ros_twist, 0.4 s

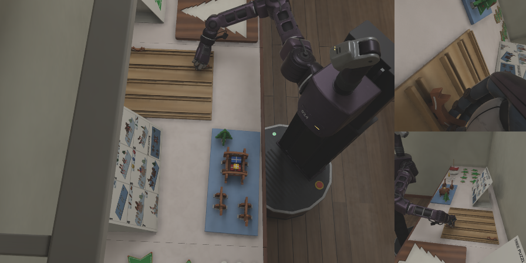R 219 -525 35, 32 -24 -91, 61 79 1, 4, tips 13 31 104, 20 48 106, 5 48 105, -8 34 54, -18 33 49. Base. Camera 757 178 1485, -22 -29 -93, -80 60 0

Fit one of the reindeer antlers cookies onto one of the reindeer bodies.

twist: {linear: {x: -0.001, y: -0.001, z: 0.076}, angular: {x: 0.00, y: 0.00, z: 0.00}}
gripper: {position: 0.000}
thumb: {thumb_x: -0.001, thumb_y: -0.004, thumb_z: 0.001}
index: {index_x: 0.000, index_y: 0.000, index_z: 0.000}
middle: {middle_x: 0.000, middle_y: 0.000, middle_z: 0.000}
ring: {ring_x: 0.000, ring_y: 0.000, ring_z: -0.004}
little: {little_x: 0.002, little_y: 0.000, little_z: -0.005}
cmd_vel: {linear: {x: 0.000, y: 0.000}, angular: {z: 0.000}}
